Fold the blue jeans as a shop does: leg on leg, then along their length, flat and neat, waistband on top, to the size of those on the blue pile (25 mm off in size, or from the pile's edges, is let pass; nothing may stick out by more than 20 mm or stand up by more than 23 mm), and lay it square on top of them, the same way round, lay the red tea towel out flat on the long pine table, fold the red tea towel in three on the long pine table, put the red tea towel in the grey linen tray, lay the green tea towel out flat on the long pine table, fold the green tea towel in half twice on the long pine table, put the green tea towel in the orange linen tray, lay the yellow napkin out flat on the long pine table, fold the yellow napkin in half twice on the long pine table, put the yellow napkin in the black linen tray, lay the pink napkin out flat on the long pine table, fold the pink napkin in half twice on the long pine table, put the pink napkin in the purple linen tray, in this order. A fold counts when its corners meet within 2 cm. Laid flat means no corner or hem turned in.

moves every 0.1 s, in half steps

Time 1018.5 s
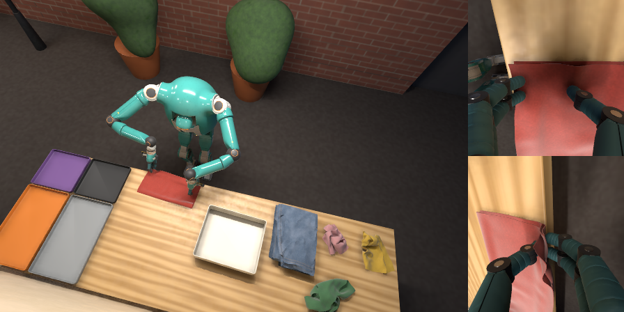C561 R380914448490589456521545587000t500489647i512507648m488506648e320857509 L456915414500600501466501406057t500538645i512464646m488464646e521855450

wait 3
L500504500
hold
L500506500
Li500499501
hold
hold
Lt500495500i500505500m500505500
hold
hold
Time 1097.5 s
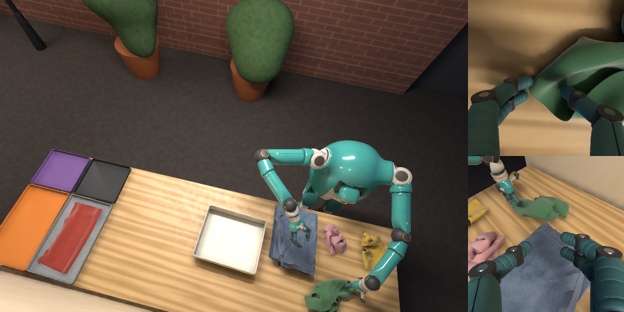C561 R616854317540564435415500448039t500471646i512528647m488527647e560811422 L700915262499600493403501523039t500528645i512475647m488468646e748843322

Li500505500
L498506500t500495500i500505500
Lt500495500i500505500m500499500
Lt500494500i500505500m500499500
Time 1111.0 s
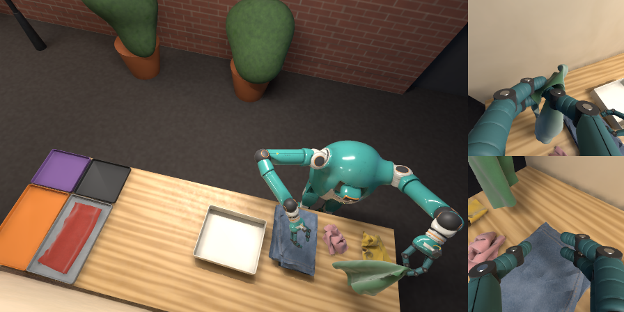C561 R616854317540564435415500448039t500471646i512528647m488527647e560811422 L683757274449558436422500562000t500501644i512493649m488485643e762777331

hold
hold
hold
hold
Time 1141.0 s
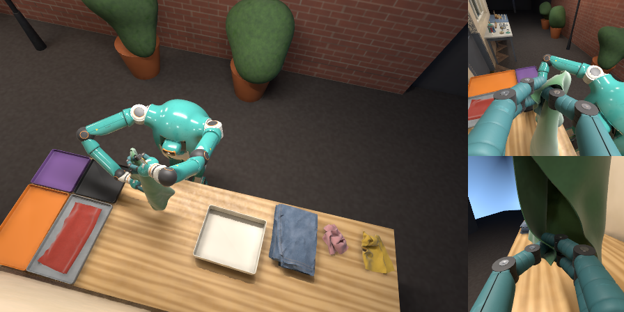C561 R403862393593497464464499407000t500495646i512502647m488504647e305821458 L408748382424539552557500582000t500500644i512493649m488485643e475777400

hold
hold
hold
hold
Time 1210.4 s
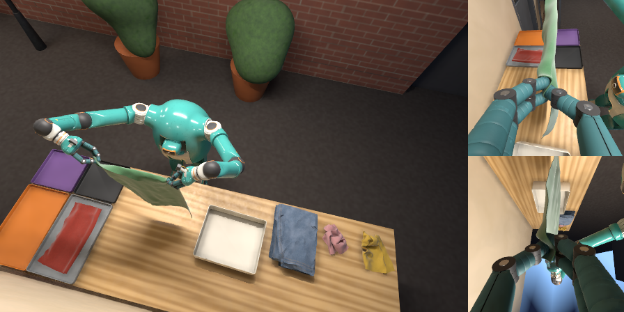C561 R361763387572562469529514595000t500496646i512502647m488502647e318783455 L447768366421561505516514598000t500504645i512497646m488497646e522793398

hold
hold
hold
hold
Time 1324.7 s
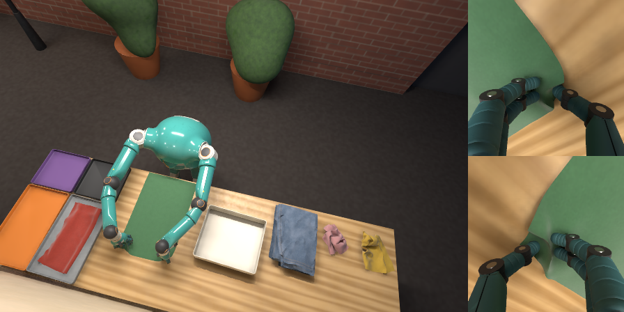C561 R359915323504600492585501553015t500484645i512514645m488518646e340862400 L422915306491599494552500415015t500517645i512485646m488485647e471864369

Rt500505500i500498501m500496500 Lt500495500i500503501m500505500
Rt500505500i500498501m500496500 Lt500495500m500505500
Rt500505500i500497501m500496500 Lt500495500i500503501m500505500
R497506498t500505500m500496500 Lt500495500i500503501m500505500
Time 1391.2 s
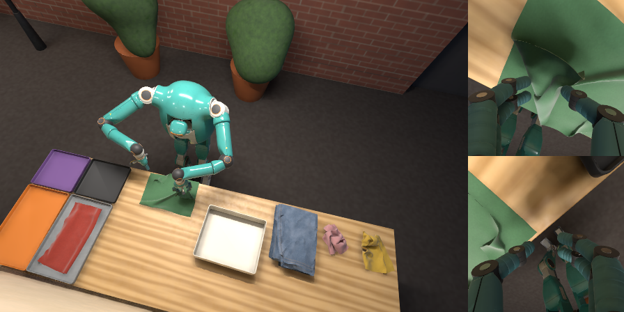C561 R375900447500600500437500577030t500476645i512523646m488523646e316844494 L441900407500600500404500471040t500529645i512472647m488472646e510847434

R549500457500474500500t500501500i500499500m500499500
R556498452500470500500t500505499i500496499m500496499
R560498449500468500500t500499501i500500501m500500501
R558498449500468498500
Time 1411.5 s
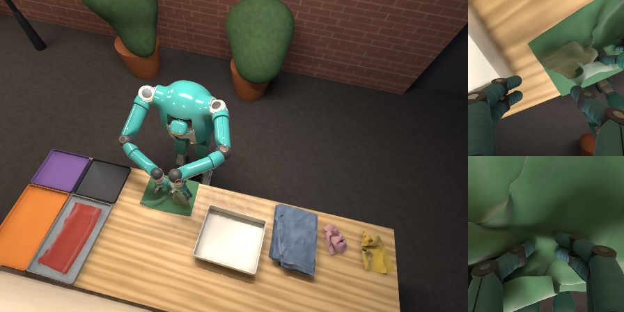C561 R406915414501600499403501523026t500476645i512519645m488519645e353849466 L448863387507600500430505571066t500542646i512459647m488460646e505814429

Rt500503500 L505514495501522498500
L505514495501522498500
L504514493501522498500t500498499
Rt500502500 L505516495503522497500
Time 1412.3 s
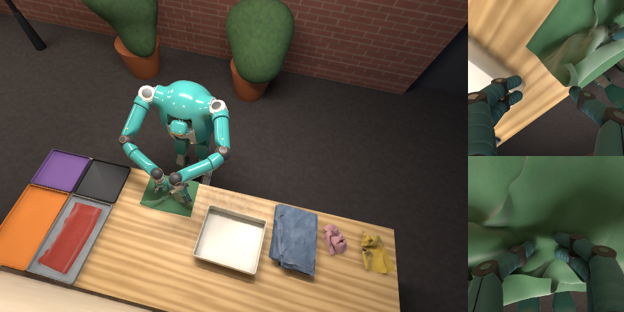C561 R406915414501600499403501523026t500476645i512519646m488519645e353849466 L451869386513599500457505590064t500541645i512459647m488459646e504817429

L505516495503522495500
L503516497503522495500t500501501
L504516499503522495500
L505518497503522497500
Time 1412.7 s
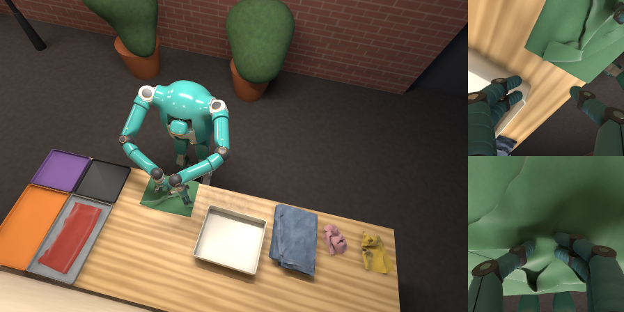C561 R406915414501600499403501523026t500476645i512519645m488519645e353849466 L452873386516599500473504596066t500542645i512459647m488459646e503818429

Rm500503501 L507520494503522497500
Rt500501500 L507520494503520495500
L505520497503520495500
Rt500502500m500502501 L505520497503522495500
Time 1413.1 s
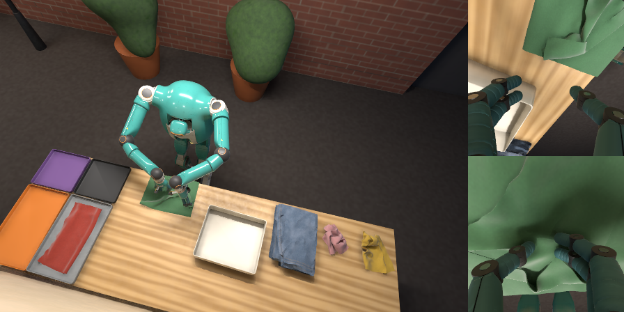C561 R406916414501600499403501523026t500476645i512519645m488519645e353849466 L454877385519598500489503599066t500542646i512459647m488459646e503819429

Ri500501501 L507518496503522495500
Rt500503500m500501501 L507518494503520495500
L507518494503516497500
L503514497501512498500
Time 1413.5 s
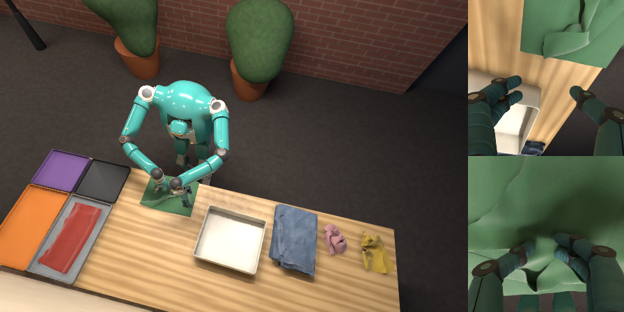C561 R406916414501600499403501523025t500477645i512519645m488518645e353849466 L456881384522598499502500600066t500542646i512459647m488459646e503821429

Rt500502500m500502501 L503510497501508498500
Ri500502501
Rt500501500m500503501 L500502498500502500500
hold
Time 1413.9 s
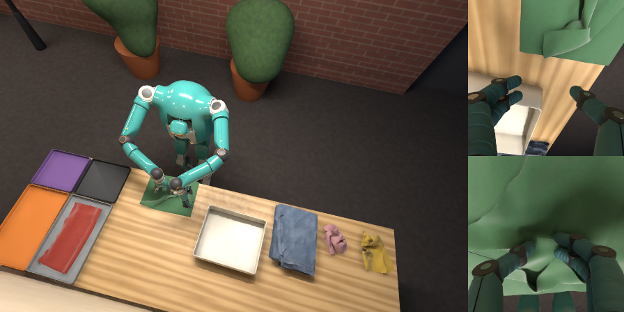C561 R406916414501600499403501523025t500477645i512519645m488519645e353849466 L456882384522597498506500600066t500542646i512459647m488459646e503821429

hold
L495506512500498502500t500495500i500505500m500505500
L490514527501496506500
Rt500502500m500502501 L486526546500492508500t500495500i500505500m500505500
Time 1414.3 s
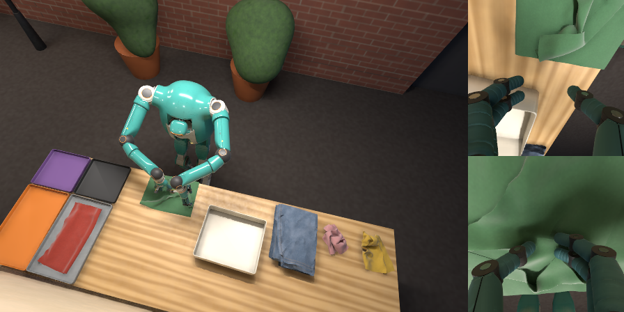C561 R406916414501600499403501523025t500477645i512519645m488519645e353849466 L454884388520598499504500600058t500538646i512463647m488463646e505822429

L483536560501490512500t500495500i500505500m500505500
L483540560501490514500t500495500i500505500m500505500
L484542553501490514500t500497500i500502500m500502500
L487548550501490512500t500489498i500508499m500508499
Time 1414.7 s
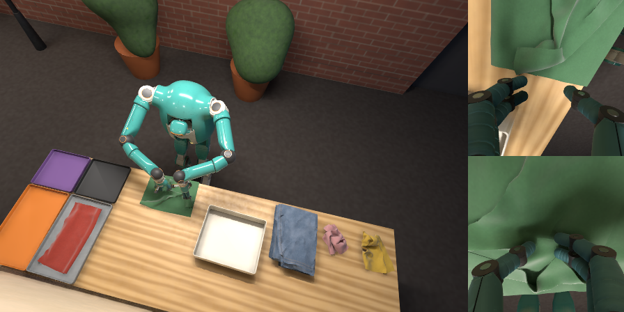C561 R406916414501600499403501523025t500477645i512519645m488519645e353849466 L451893401510599500496500600049t500533646i512467647m488467646e512828430

L489552548501490512500t500496499i500503499m500503499
L489552542499490515500t500501500i500501500m500501500
L490552535499490515500
L491558533
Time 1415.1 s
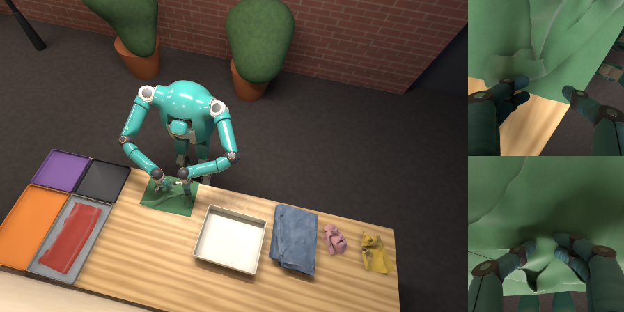C561 R406916414501600499403501523025t500477645i512519645m488519645e353849466 L448904410501600500489500599045t500532645i512469647m488470646e518835433

L492560527501498504500
L493550520
L495536514
L499520506
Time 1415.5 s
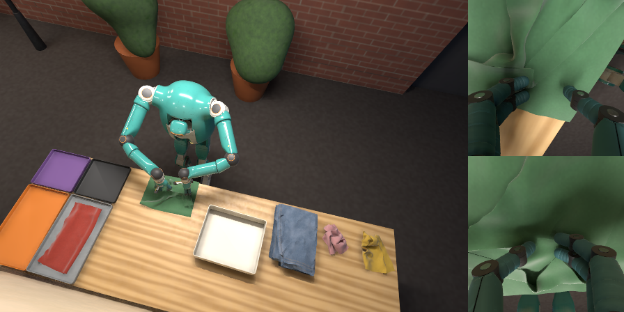C561 R406916414501600499403501523025t500477645i512519645m488519645e353849466 L447913414500600500488500599046t500532645i512469647m488470646e518841434

hold
L500502498
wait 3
R495516505
R495510505 L500504500
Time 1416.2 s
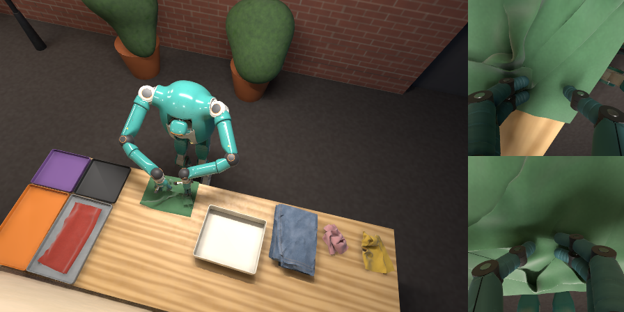C561 R406916414501600499403501523025t500477645i512519645m488519645e353849466 L447914414500600500488500599046t500532645i512469647m488470646e518841434

R495508505
L500506500
R497506503t500501500m500502501
L500506500
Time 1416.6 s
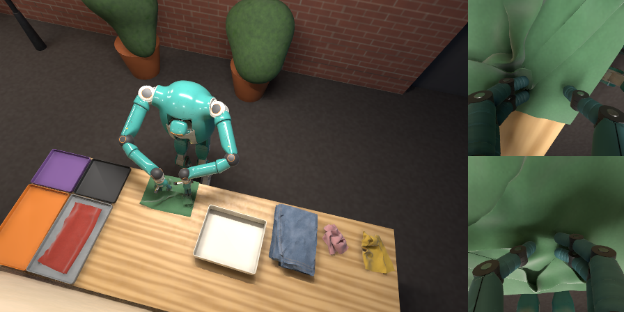C561 R406915414500600499403501523024t500478645i512519646m488519646e352849466 L447914414500600500488500599046t500532645i512469647m488470646e518842434

R499506502m500502501
Rt500500501
L500504500
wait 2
Rt500501500
hold
L500504500
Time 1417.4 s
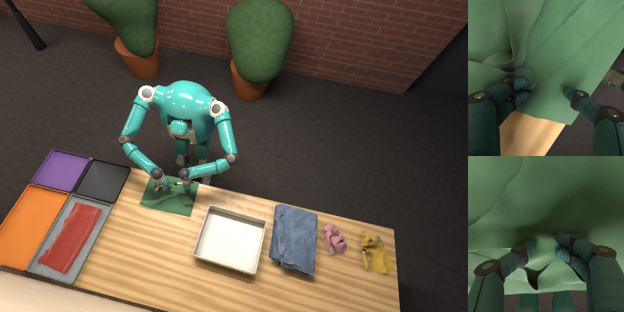C561 R406915414500600499403500523025t500478645i512520646m488520646e353849466 L447915414500600500488500599046t500532645i512469647m488470646e518842434

hold
L500506500
hold
R499506502 Li500499500
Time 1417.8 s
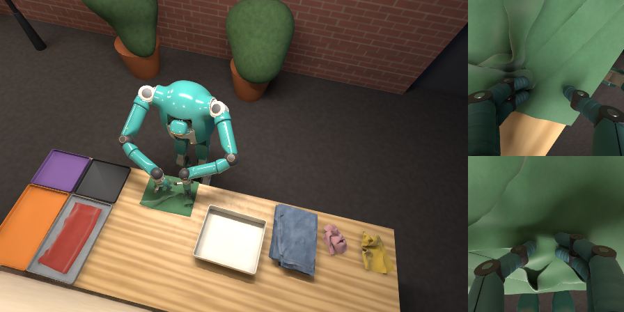C561 R406915414500600499403501523025t500478645i512520646m488520646e353849466 L447915414500600500488500599046t500532645i512469646m488470646e518842434

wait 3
R497506505 L500504502
R498506509 L501504506
R499506513 L502504510i500499501
R500504518 L503504514
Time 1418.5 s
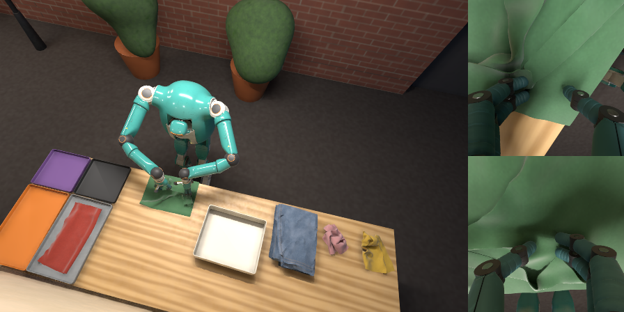C561 R406915415500600499403501523025t500478646i512520646m488520646e352849467 L447915415499600500488500599047t500532645i512468646m488470646e518842434

R501506522 L504504516
R504506524 L506506517
R504506524 L506506517i500501501
R502506524 L506506517
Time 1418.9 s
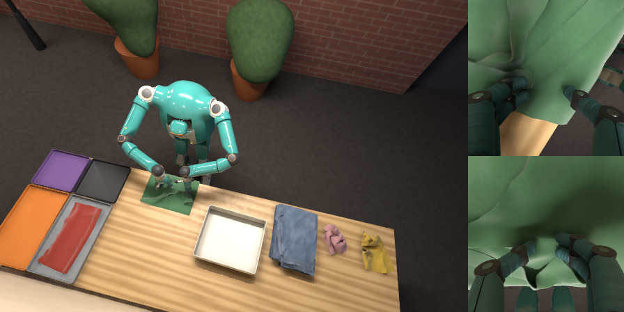C561 R407915420500600499403501523025t500478646i512520646m488520646e350850468 L448915418499600499489501599047t500532645i512467647m488470646e520842435

R501506522 L506506515i500502501
R500506516 L505506511
R500506510 L504506509i500503500
R499506506
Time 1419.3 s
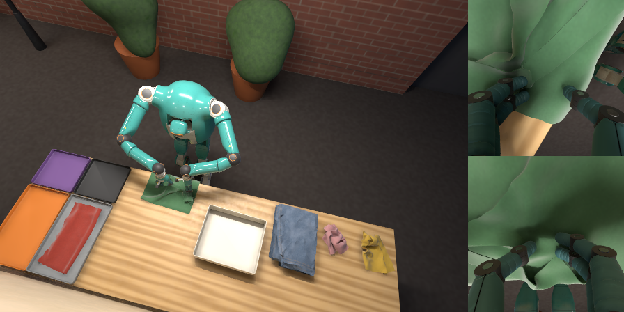C561 R407915423500600499403501523025t500478646i512520646m488520646e348850469 L448915420499600499489501599047t500532645i512467647m488470646e521842435

Li500503500
Li500503500
hold
hold
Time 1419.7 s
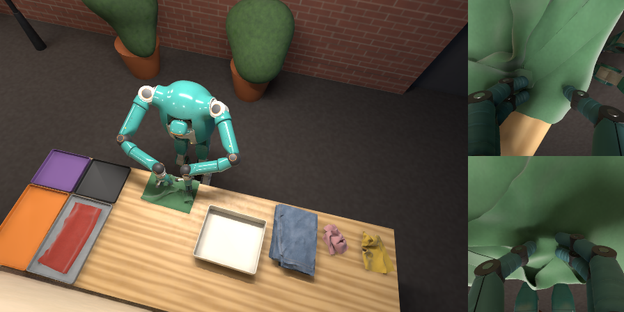C561 R407915423500600499403501523025t500478646i512520646m488520646e348850469 L448915420499600499489501599046t500532645i512468647m488470646e521842435

hold
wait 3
R498506500 L501504498
R497504495 L501504494
R496506491 L498504490
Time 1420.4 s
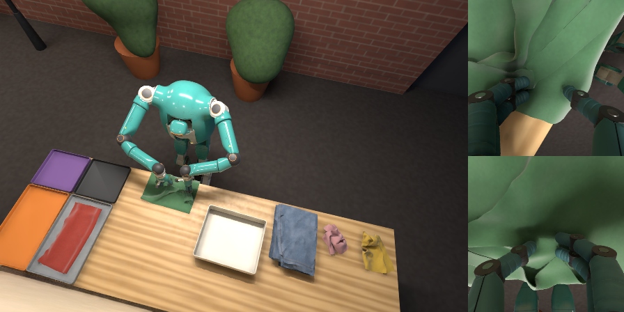C561 R407915422500600500403500523025t500478646i512520646m488520646e348850469 L449915419500600500488500599045t500532645i512471646m488470646e521842435

R495504489 L497504488
L498504490i500499501
Li500497501
R500504498 Li500495501
Li500494502
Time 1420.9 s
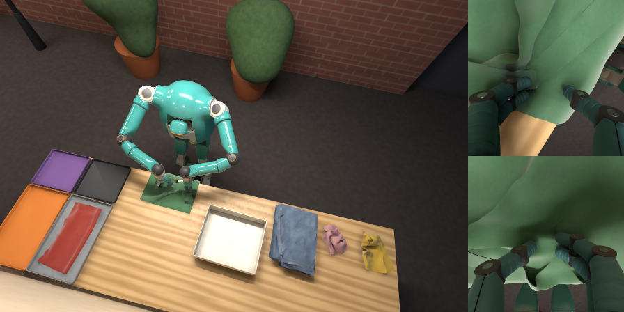C561 R407915421500600500403500523025t500479645i512521646m488520646e349850468 L448915418500600500488500599044t500532645i512473646m488470646e520842435

Li500493502
Li500493502
Li500493501
Li500492501
R497506497 L499504496
R496506491 L500504490i500493501
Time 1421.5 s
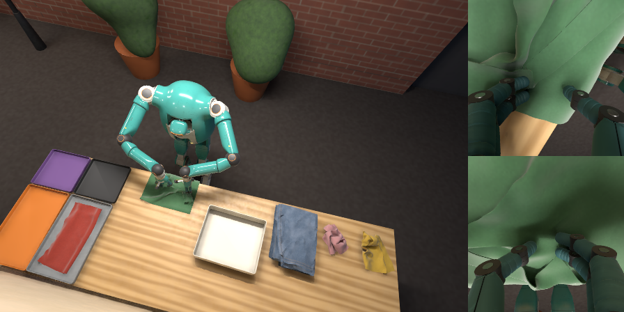C561 R406915420500600500403500523025t500479645i512521646m488520646e349850468 L448915418500600500489500599046t500532645i512470646m488470646e520842435

R496506484 L498506484i500493501
R496506484 L498504482
R495504489 L497504488
hold
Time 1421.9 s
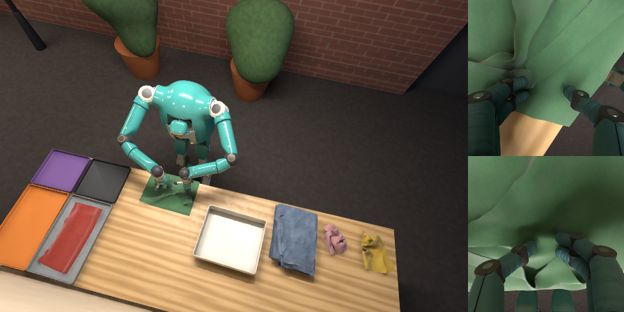C561 R406915418500600500403500523025t500478645i512521646m488520646e350849467 L447915415499600500489500599046t500532645i512468646m488470646e518842434

Li500495502
L501504498
hold
L502506501
L504504509
L504504509
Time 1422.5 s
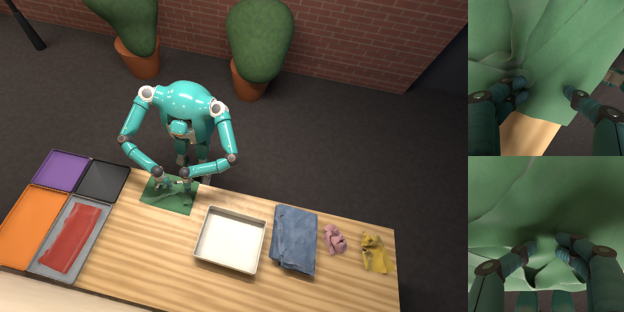C561 R406915418500600500403500523025t500478645i512521646m488520646e350849467 L447915416499600499489501599048t500532645i512465648m488470646e519842435

hold
Li500499500
Li500501500
hold
R498496499t500499500i500501500m500502500 L502498501i500502499
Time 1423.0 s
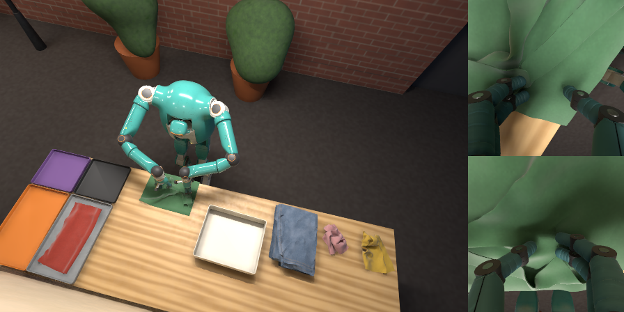C561 R406915418500600500403500523025t500478645i512521646m488520646e350849467 L447915416499600499489500599048t500532645i512465647m488470646e519842435

R498484500t500494500i500506500m500506500 L502486501i500503499
R500474500500496500500t500490500i500509500m500510500 L502476500
R498472500498490500500t500491500i500509500 L502472500499502502500i500502500
R498476500496480499500m500506500 L502478501497506505500
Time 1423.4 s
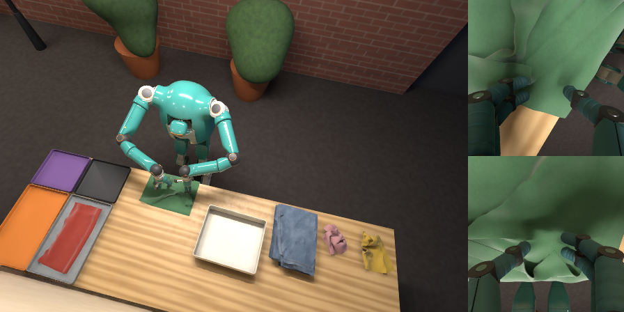C561 R405910418500600499402500518043t500469646i512529646m488529646e349847467 L448910416498600499490501599047t500532645i512468647m488470646e520840434

R497480503493472498500 L500482500496508507500i500501500
R495486503491468498500 L502484500496508507500
R491490506492466500500 L504486499496508507500
R489490507492466500500 L506488501496508509500
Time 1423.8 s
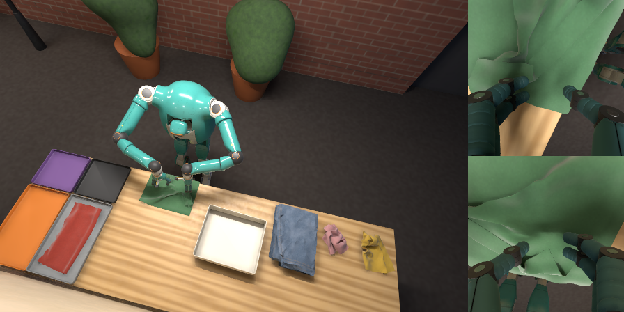C561 R404907419502600493400501493046t500468646i512531646m488531646e345844468 L448906416493600496496504600046t500532645i512468647m488470646e524838435

R487490507491468498500 L506490501496508509500
R484492510491468498500 L508492498494510510500
R482494511492466500500 L510494498494510508500
R480496511492466500500 L508494498496508507500
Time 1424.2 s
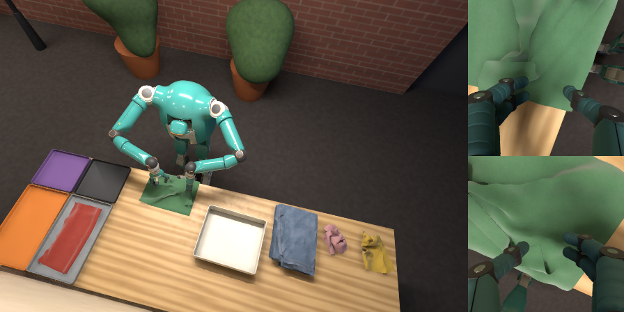C561 R401905420505599486405501468046t500468646i512531646m488531646e338842472 L450904416486599492502508600046t500532645i512468647m488470646e530836437

R479498513491468498500 L508494498496508509500
R475498516491468498500 L508496498494510510500
R473500515491468498500 L510498498494510510500
R471502517492468500500 L512498497496508509500
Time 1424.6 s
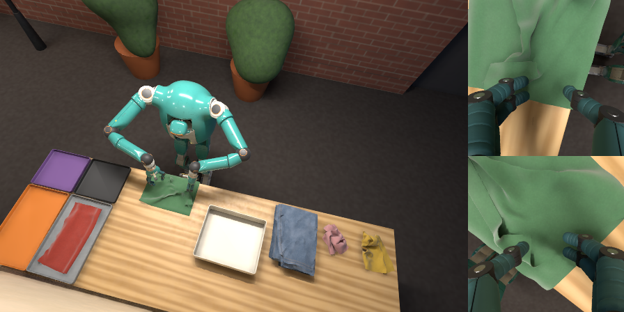C561 R395904423510598482416499446046t500468646i512531646m488531646e330841477 L452903415478597490508513599046t500532645i512468647m488470646e535836440

R470502520492466500500 L513498495496508507500
R471500517493470498500 L511500495496508507500
R473500515493474498500 L509500496496506507500
R480500511496480499500 L507500496497506505500
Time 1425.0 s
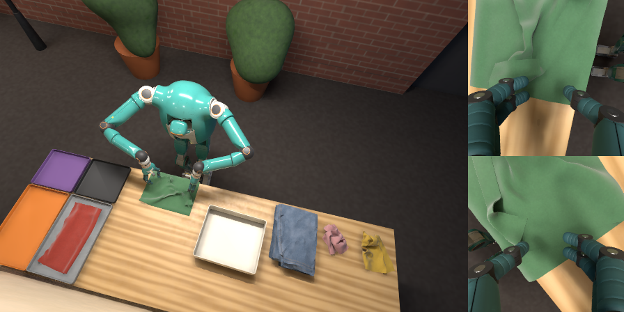C561 R389904427515596479429496430046t500468646i512531646m488531646e322840484 L454903414473595487513517598046t500532645i512468647m488470646e540835443

R485498508498486500500 L506500499499504504500
R493498506 L504502499499502502500
R497500503500498500500
hold
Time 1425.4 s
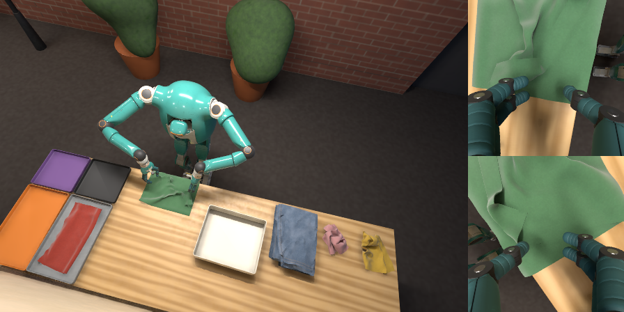C561 R388904428516596479433495426046t500468646i512531646m488531646e320839486 L455903414471595487514518597046t500532645i512468647m488470646e542835444

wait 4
L500500502
hold
hold
hold
